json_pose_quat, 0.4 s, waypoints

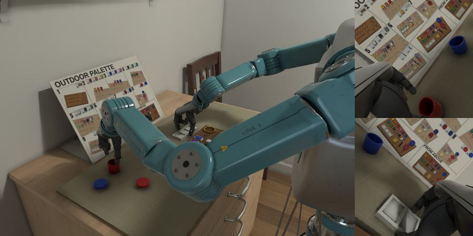R 571 -53 26, 0 0 -100, 100 -8 0, 25, tips 16 18 124, 16 71 125, 6 44 72. L 638 272 70, 0 0 -100, -96 26 0, 30, tips 15 -15 124, 15 -78 125, 7 -43 74. Base. Camera 88 742 554, 49 -75 -45, -84 -55 0
{"right": {"position": [0.571, -0.053, 0.026], "rotation": [0.001, 0.734, 0.679, 0.000], "gripper": 0.025, "thumb": [0.016, 0.018, 0.124], "index": [0.016, 0.071, 0.125], "middle": [0.006, 0.044, 0.072]}, "left": {"position": [0.638, 0.272, 0.070], "rotation": [0.000, 0.607, -0.795, -0.001], "gripper": 0.030, "thumb": [0.015, -0.015, 0.124], "index": [0.015, -0.078, 0.125], "middle": [0.007, -0.043, 0.074]}, "base": [0.000, 0.000, 0.000]}

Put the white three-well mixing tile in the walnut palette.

{"right": {"position": [0.556, -0.042, 0.050], "rotation": [-0.005, 0.733, 0.680, 0.001], "gripper": 0.010, "thumb": [0.016, 0.036, 0.120], "index": [0.018, 0.054, 0.121], "middle": [0.007, 0.044, 0.067]}, "left": {"position": [0.638, 0.272, 0.069], "rotation": [0.000, 0.607, -0.795, -0.002], "gripper": 0.031}}
